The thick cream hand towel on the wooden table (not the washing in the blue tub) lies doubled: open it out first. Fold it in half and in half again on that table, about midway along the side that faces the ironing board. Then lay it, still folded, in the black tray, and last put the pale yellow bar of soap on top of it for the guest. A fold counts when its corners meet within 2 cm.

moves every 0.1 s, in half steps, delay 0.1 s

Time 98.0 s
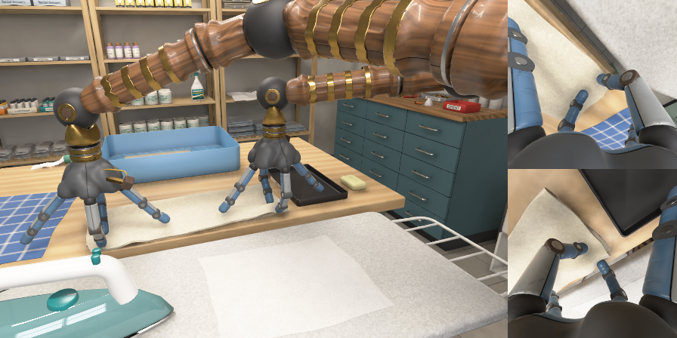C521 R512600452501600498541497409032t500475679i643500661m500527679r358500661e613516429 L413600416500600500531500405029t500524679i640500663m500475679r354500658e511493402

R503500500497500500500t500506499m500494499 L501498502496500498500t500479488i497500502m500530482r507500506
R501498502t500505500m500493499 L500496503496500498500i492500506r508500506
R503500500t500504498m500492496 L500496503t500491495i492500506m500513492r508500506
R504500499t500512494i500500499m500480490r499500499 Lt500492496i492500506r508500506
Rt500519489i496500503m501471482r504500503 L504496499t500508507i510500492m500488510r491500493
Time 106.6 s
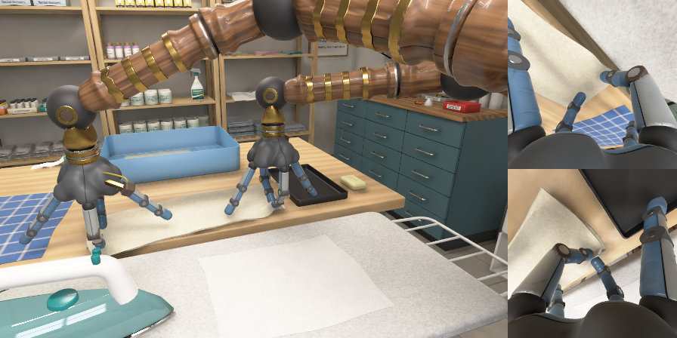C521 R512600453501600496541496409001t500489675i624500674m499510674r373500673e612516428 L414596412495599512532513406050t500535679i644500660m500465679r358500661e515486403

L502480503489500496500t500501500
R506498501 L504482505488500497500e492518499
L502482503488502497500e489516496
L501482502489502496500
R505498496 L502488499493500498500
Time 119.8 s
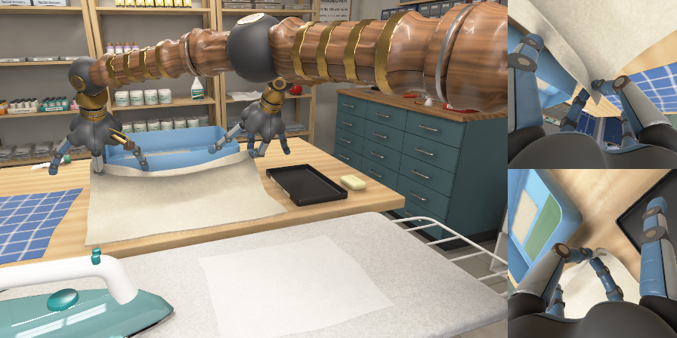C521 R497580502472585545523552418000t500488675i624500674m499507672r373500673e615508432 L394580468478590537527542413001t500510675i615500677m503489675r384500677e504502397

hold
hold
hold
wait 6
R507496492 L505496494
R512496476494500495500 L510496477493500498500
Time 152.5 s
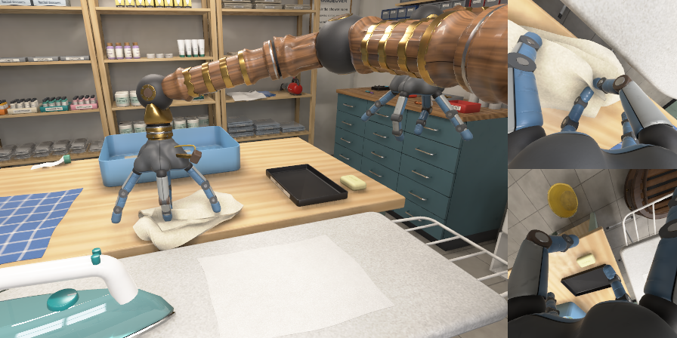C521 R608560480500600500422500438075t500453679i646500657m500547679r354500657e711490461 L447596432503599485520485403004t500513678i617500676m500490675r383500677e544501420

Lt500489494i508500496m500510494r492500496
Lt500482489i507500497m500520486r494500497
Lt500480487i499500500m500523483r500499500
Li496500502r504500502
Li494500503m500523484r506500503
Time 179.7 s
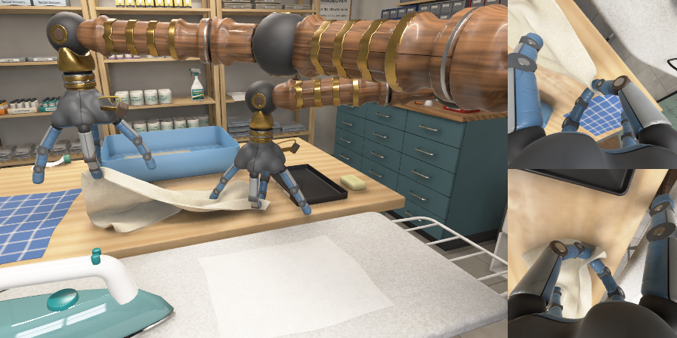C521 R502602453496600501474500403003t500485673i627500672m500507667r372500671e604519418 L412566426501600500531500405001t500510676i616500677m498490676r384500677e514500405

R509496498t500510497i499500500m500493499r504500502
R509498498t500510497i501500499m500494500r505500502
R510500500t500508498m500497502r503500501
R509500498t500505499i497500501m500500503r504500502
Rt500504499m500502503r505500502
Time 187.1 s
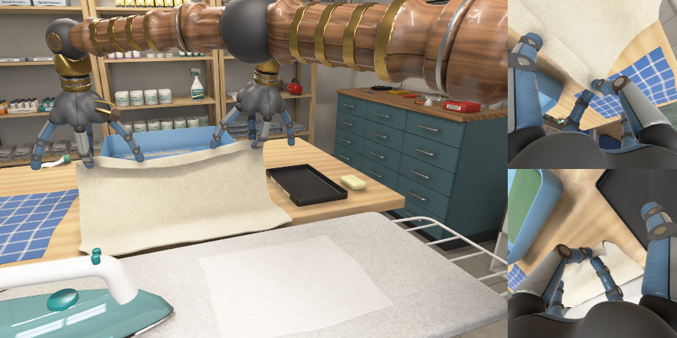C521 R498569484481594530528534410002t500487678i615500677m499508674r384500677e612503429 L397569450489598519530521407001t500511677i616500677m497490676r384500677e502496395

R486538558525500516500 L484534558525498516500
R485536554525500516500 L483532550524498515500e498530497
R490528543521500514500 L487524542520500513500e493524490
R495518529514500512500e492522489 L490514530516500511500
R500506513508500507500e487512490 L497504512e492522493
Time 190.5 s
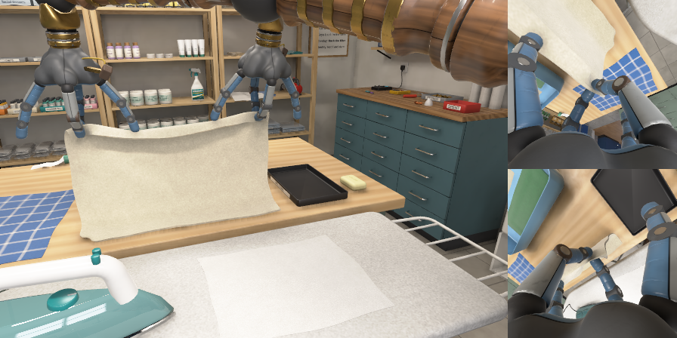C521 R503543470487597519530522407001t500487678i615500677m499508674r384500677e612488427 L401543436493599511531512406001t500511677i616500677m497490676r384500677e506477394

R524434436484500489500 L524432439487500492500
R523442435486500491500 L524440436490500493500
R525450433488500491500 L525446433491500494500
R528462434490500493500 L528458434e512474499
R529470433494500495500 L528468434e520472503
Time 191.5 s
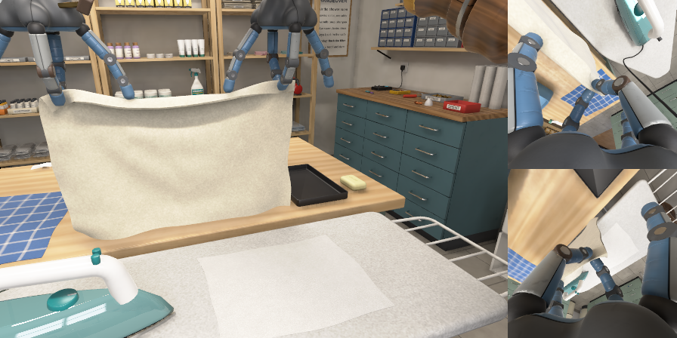C521 R515520433498600503532503405001t500487678i615500677m499508674r384500677e618476429 L414521400500600501531501405001t500511677i616500677m497490675r384500677e519455394

R517488457 L517486460e499494498
R510494477496500498500 L511490479e496502498
L507494492e493508500
R504498499 Le490508500
Lt500487492i498500501m503518488r501500500
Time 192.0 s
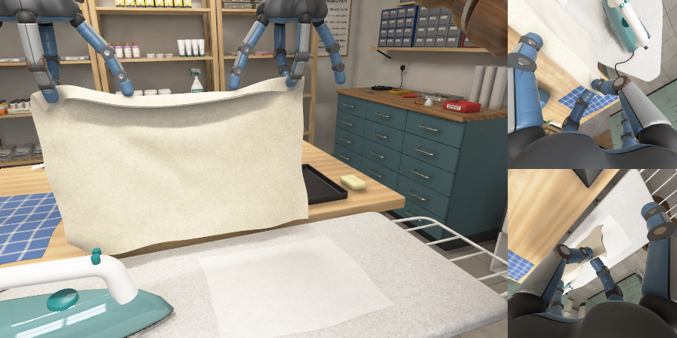C521 R518518424500600500531500405002t500487678i615500677m499508674r384500677e619475430 L417518391500600501531501405001t500511677i616500677m497490675r384500677e522452393

R505498496 Lt500488493m503516490
Lt500487492i499500501m503517489
hold
R503508500 L503506500t500492496i497500501m503510494r502500501
R502528506 L499526506t500493496i498500501m503509495r501500501
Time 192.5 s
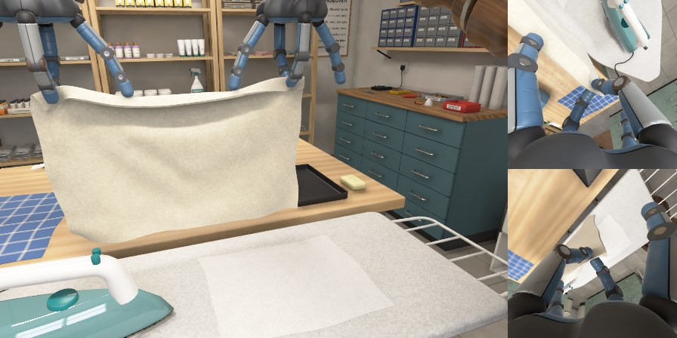C521 R518518424500600500532500405002t500487678i615500677m499508674r384500677e619475430 L417518391500600500531500405001t500511677i616500677m497490676r386500677e522451393

R500546513 L497546512i499500500r500500501
R497556520 L496556518r499500500e483552520
R497556525 L494556525t500492495i501500500m503511494r499500499e483570528
R494552532 L491550532t500491495m503511493e479576526
R490544540 L490542540m503512493e476564515
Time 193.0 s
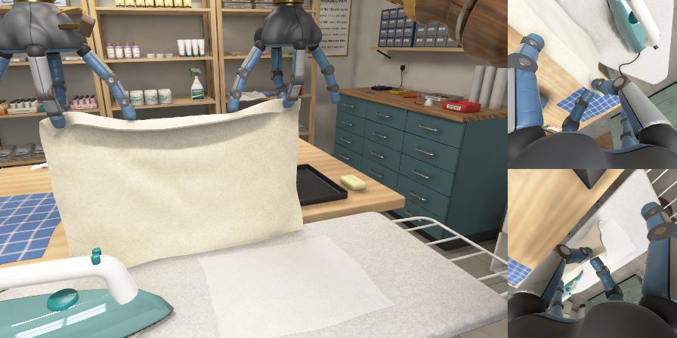C521 R516531429500600499532499405001t500487678i615500677m498508674r384500677e619482432 L415531395500600500531500405002t500511677i615500677m497490676r386500678e520462398

R488534547501500502500 L488534547t500489494m503514492e474546502
R485524554504500502500 L484524552t500488493m503515490r499500500e471536495
R482514562505500504500 L482514562t500487492i500500499m503517489e463534488
R480510566506500505500 L481508567t500485490m503520486e460534483
R482510569506502505500 L481510567t500483489m503523484e455534477
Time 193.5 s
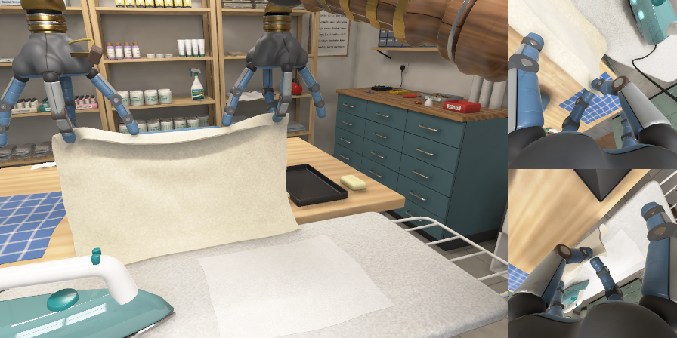C521 R511540443499600501532501405001t500487678i615500677m498508674r384500677e615487430 L410540410500600500531500405001t500511677i615500678m497490676r384500677e515473399

R482516566509502506500 L482518566504500502500t500481487m503526481
R484530562513500508500 L482530562508500504500
R485544559516500511500 L482544562510500507500
R483554560517500512500 L484554562512500509500m503525482
R484558562520500513500 L483558560513500508500
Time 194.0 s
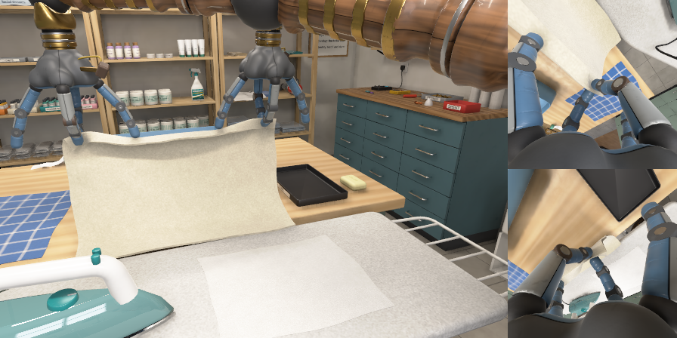C521 R505549464493599510531512406001t500487678i615500677m498508674r384500677e610493425 L403550431497600504531504405001t500510677i615500677m497490676r384500677e505484395

R486558561520500513500e496532501 L483558560514500509500
R484556558521500514500e501532504 L482554559516500511500
R485550559524500515500e504534505 L484548558520500513500
R485548559525500516500 L484548558524500515500e493534500
R485546559525500516500 L485546559525500516500e495532504
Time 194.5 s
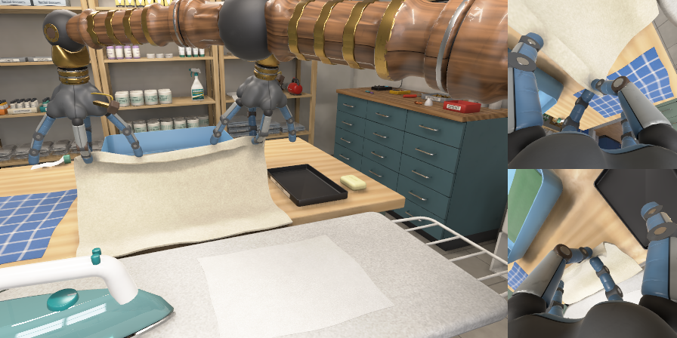C521 R499564480483595526529530409001t500487678i615500677m498508674r384500677e611499428 L398565447491598515531517406001t500510677i615501677m497490676r384500677e502493394

R486546558525500516500 L485542556524500515500e494536499
R487542555522500516500 L484542552522500516500e492542496
R488536547521500514500 L485536546521498514500e490538497
R492528536517500512500 L491528534516498511500
R495512524512500509500 L496512521512500509500
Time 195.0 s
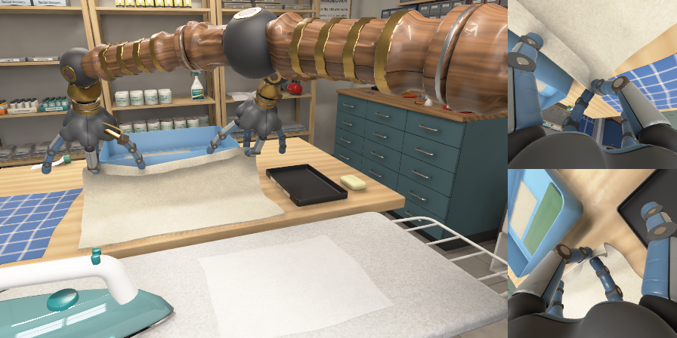C521 R494578497472585544524551417001t500487678i615500677m498507674r384500677e613509430 L393578464480592534527539412001t500510677i616501676m497490676r384500677e502501395

L499506506
R504496499 L502496499t500482488
hold
hold
hold
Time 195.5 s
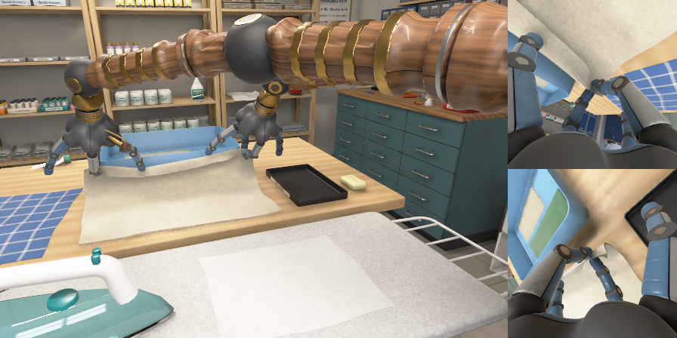C521 R492579500469582548522556420001t500487678i615500677m498507674r384500677e613510430 L391580467477589539526544414001t500510677i616501676m497490676r384500677e503502396

hold
hold
R508496494 L507496492
R515496481494500495500 L514494479492500496500
R523494465486500491500 L523494465486500491500
R527494449479500489500 L528494451482498489500
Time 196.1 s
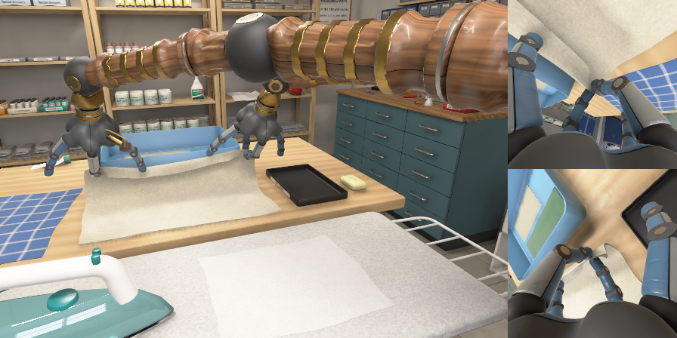C521 R494580498471584546524552418001t500487678i615500677m498507674r384500677e613510430 L393580465479591535527540412001t500510677i616501676m497490676r384500677e503502396

R532494443476500485500 L535496443478498487500
R536496438474500485500 L536496442474500485500
R534498439472500483500 L535498441474500485500
R531504444475500484500 L532504443478500487500e477512483
R528510444479500486500 L527510449482500489500e480512483
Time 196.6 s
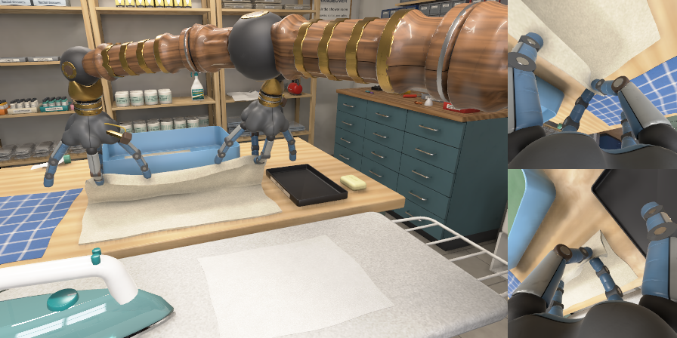C521 R503580481484596523529527408001t500487678i615500677m498508674r384500677e613508430 L402581448492599514531516406001t500510677i616501676m497490676r384500677e505500397

R526514448480500487500 L523512450483500490500
R523518450482500489500 L523516450486500491500
R521520451484500489500 L522520453488500491500
R521520454486500491500 L520520457491500494500
R519520458487500492500 L517518462493500498500
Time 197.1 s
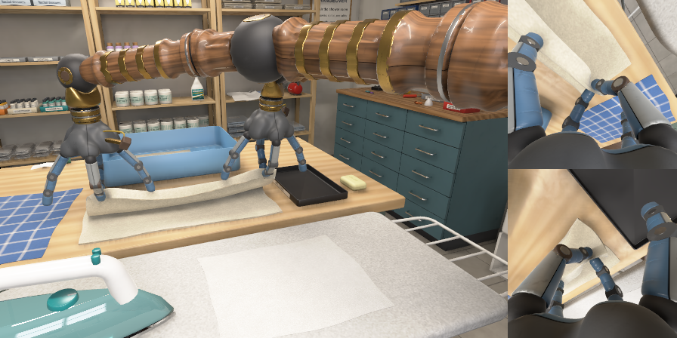C521 R507585469494599509531511406001t500487678i615500677m498508674r384500677e612510429 L406586436499600503531503405001t500510677i616501676m497490676r384500677e505502398

R518518464488500491500 L515514466496500498500
R516516468490500493500 L514512469e497506500
R514514469492500493500 L511512472
R512506483 L510506483
hold
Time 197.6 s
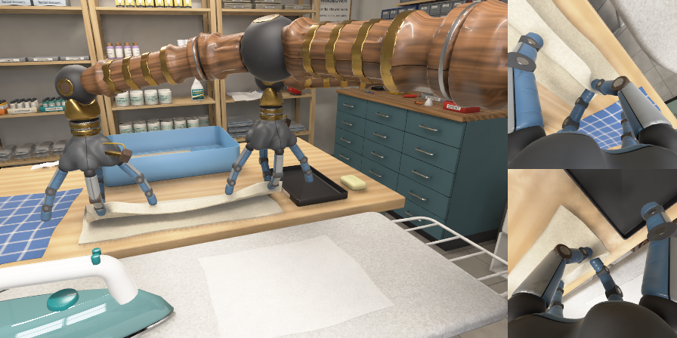C521 R510590460500600500532500405001t500487678i615500677m498508674r384500677e610513426 L409590428500600501531501405001t500510677i616501676m497490676r384500677e510502402

R506496498
hold
hold
hold
R508496497
hold
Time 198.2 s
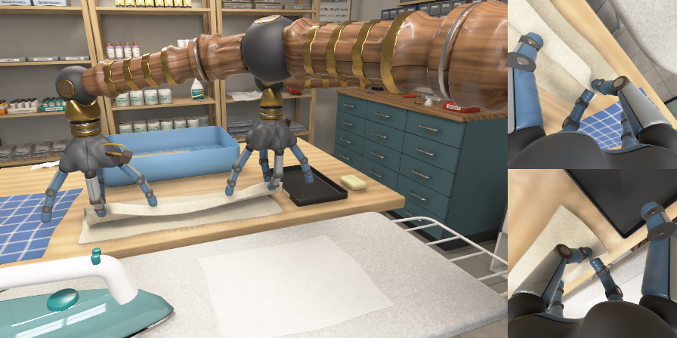C521 R510590460500600500532500405001t500487678i615500677m498508674r384500677e610514426 L409591428500600500531500405001t500510677i616501676m497490676r384500677e510502402

R508498497
hold
hold
hold
hold
R504498505 L503498500
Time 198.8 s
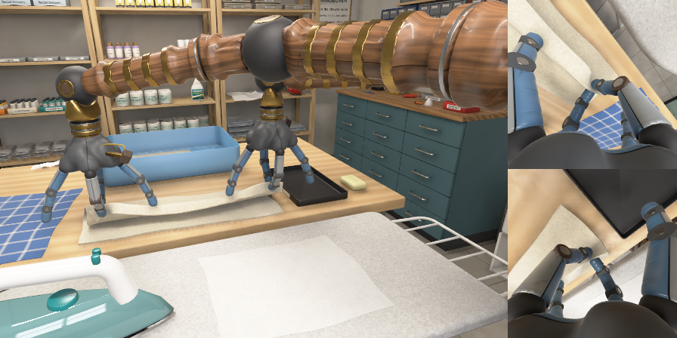C521 R510590460500600500532500405001t500487678i615500677m498508674r384500677e611514427 L409590428500600500531500405001t500510677i616501676m497490676r384500677e510502402

R502500509m502479485 L502500503t500482488
R504500505t500507493i508500496m502492493r492500496 L501500502t500495494i508499497m503511490r492500496
Rt500485500i520500489m502518502r481500489 Lt500519501i516499491m503484500r483500491
Rt500471502i521500488m502531504r477500486 Lt500533502i522499487m503471502r472500482
Rt500472502i516500490m501541506r480500487 L504494499t500531503m503461505r477500484
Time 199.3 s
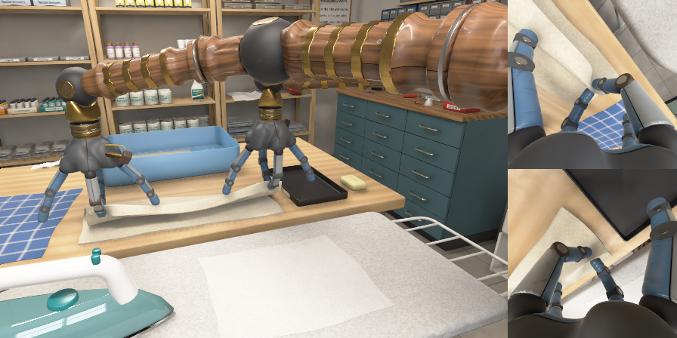C521 R510591462500600500532500405012t500481676i627500671m499513673r373500671e609514425 L409591429500600500532500405013t500518676i626500672m499486674r374500672e509503401

Rt500477501i515500489m500529504r486500490 Lt500523501i513500491m501471504r486500489
Rm500515502r491500493 Lt500509500i510500493m500485502r494500495
Rt500495500m500504500
Li505500496
R506496498
hold
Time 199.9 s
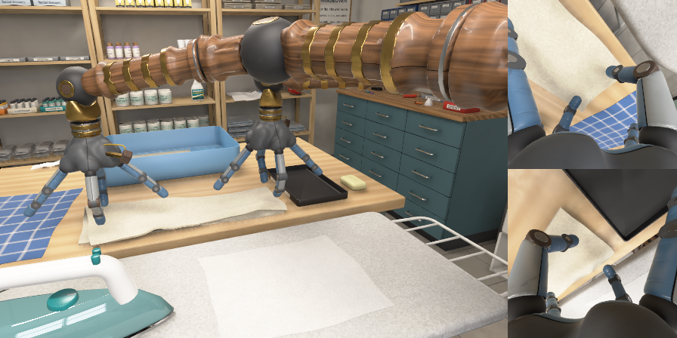C521 R510591462500600500532500405075t500452679i645500658m500547679r354500658e609514425 L409591429500600500532500405075t500547679i645500658m500452679r354500658e509503401

R508496497 L502496499
hold
L503496498
R508496497 L504496499
hold
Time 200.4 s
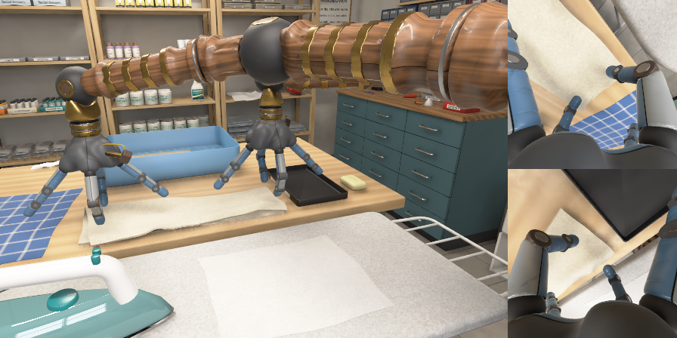C521 R510590462500600500531500405075t500453679i646500658m500547679r354500658e609514425 L408591429500600500532500405076t500547679i646500657m500452679r354500658e509503401

R506496498
R506496498 L503494498
L502494499
hold
R508494497 L504494499t500498500m500503500
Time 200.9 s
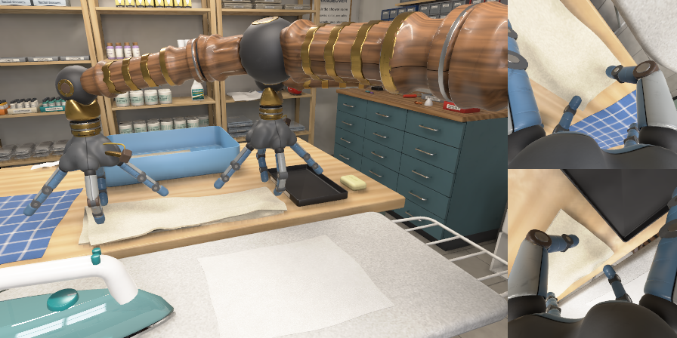C521 R510590462500600500532500405075t500453679i646500658m500547679r354500658e609513425 L408590429500600500532500405076t500547679i646500657m500452679r354500658e509503401

R509478498 L503476498i499500501m500504499
R512462499 L503454498t500492498i496500503m500512496r503500503
R513452498 L502442496500498500500t500499500i499500500m500502499r500500499
R516450498498502501500 L502444496500496500500t500495498i498500501m500508498r502500502
R520452500498504501500 L502454496500492500500t500503501i503500498m500495502r498500498
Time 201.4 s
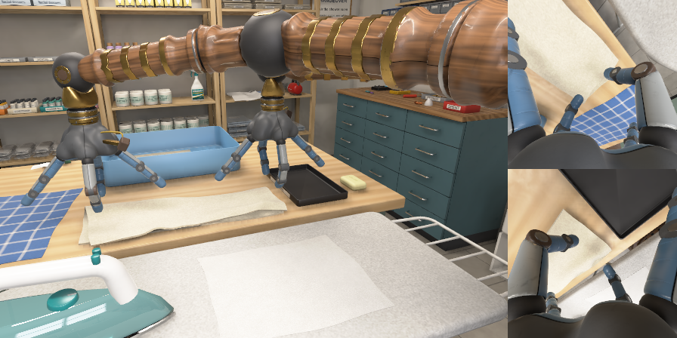C521 R511583463500600500532500405075t500453679i646500658m500547679r354500658e611510428 L408583429500600500532500405062t500542678i643500660m500460677r356500659e509499401

R527458502500506500500 L502468496500484500500t500502501
R541468504500512500500 L503484498500474500500
R553474507499518498500 L503494498500466500500r498500498
R571480511497524500500e561498551 L503498498500464500500
R582484513498530501500e577498555 L503498498500464500500r496500496e485506486
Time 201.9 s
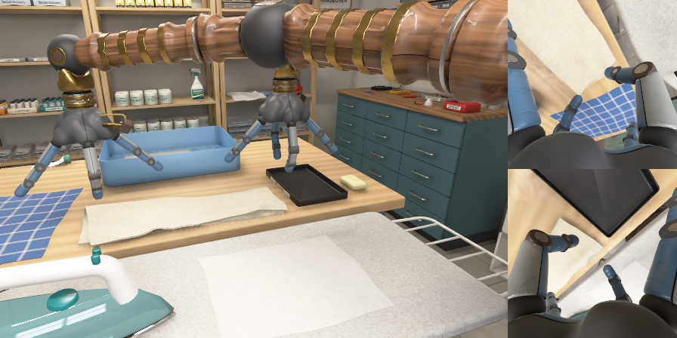C521 R520573464500600501522501402075t500453679i646500658m500547679r354500658e622507438 L408576429500600500550500414069t500545679i646500657m500456678r357500660e509497401

R589486515497532500500e579502551 L505498496500464500500
R590484512497532500500e574504544 L503494498500462500500
R590486512499532498500e572506538 L505500496500462500500
R588488514498532497500e573506533 L503500498501464502500r496500496
R588488516496532498500e572504528 L503498498501464502500
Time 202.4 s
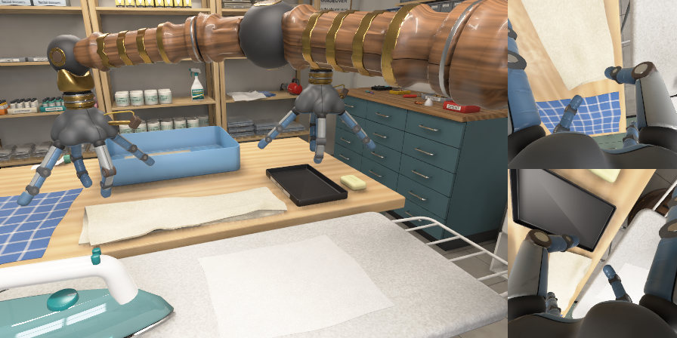C521 R543569468499600501492501400075t500453679i646500658m500547679r354500658e648506454 L408576429500600500578500437070t500545679i646500658m500456678r357500660e509497401

R588486516497532500500e577500525 L503498498500464500500
R589486515499532498500e574502522 L504498499500464500500
R591486514499532498500e569502518 L503498498500464500500
R588486514497532500500e572504516 L503498498500464500500
R588488514497532500500e571504511 L503500498500462500500
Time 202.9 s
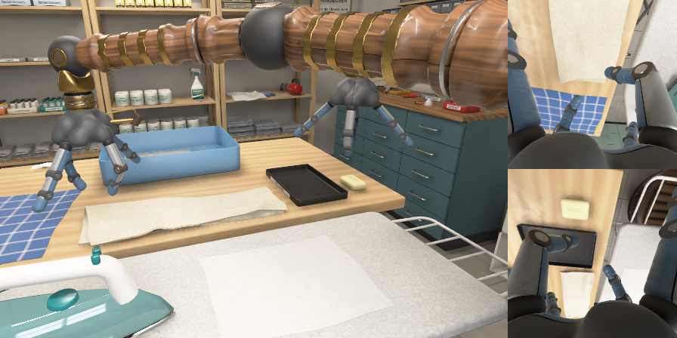C521 R570565473499600501459501409075t500453679i646500658m500547679r354500658e677506462 L408576429500600500596500472070t500545679i646500658m500456678r357500660e509498401

R589488515498532497500e569500508 L503500498501462502500
R588488516499532498500e569500505 L503500498501464502500
R585486516499532498500e567500502 L504498499500464500500
R581488514497530500500e567500499 L505498496500464500500
R570488510497526500500 L503498498500466500500
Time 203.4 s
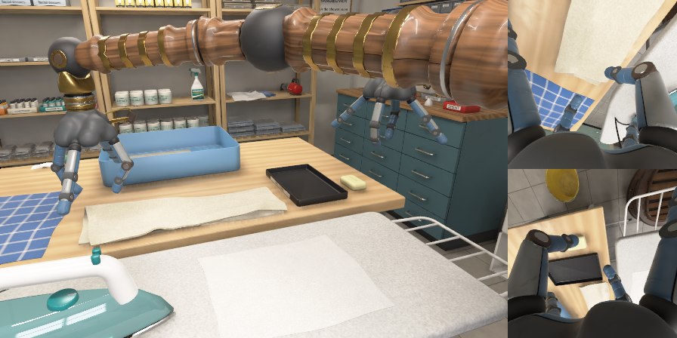C521 R591563477499600501435500424075t500453679i646500658m500547679r354500658e694506463 L408577429500600500600500505070t500545679i646500658m500456678r357500660e509498401

R559490508499522498500 L503498498500470500500
R546494508499516498500 L503498498501478502500
R534496505499510498500 L503498498501484502500
R520496503499506498500 L504498499500492500500
L503498498
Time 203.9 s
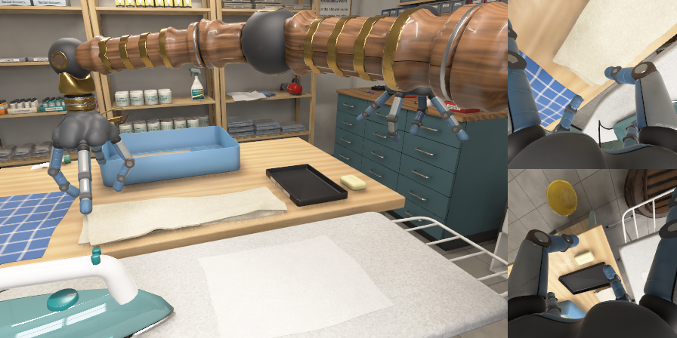C521 R606561479500600500422500438075t500453679i646500658m500547679r354500658e708506462 L408577429500600500595500531070t500545679i646500658m500456678r357500660e509499401

hold
hold
hold
hold
R502500499 L504496499
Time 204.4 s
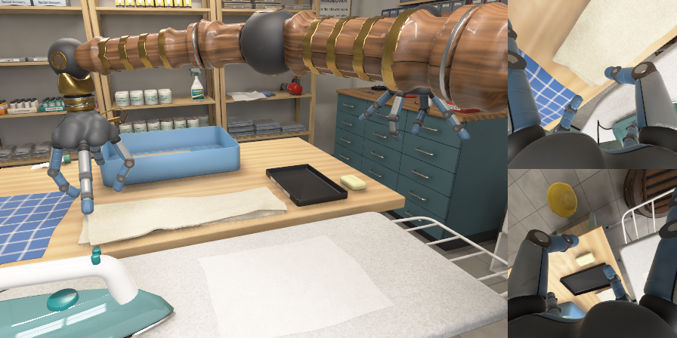C521 R606560479500600500421500438075t500453679i646500658m500547679r354500658e708506462 L408577429500600500595500531070t500545679i646500658m500456678r357500660e509499401

L504496499
hold
hold
L502500496500490500500t500495500m500505500r497500497
L500506493502478499500t500489500m500510500
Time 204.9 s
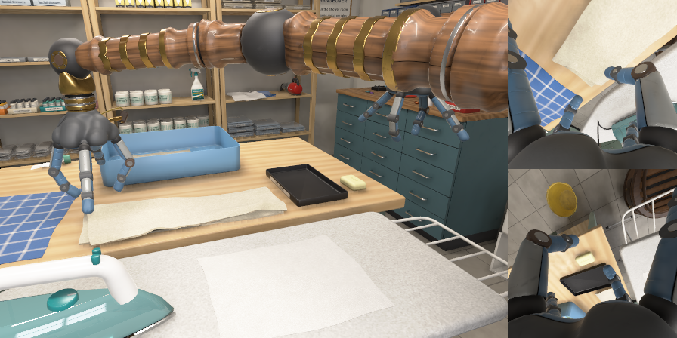C521 R606561479500600500421500438075t500453679i646500658m500547679r354500658e708506462 L408577429500600500595500532069t500545679i646500658m500456678r357500660e509499401

L500514490503470498500t500488500m500511500
L499516488505466496500t500493500m500507500r497500497
L496518488505464496500t500495498i498500501m500508497r498500498
L496518488503464498500t500498500i500501500m500501500r496500497e482514486
L497518490503464498500t500498499m500503499e485508486
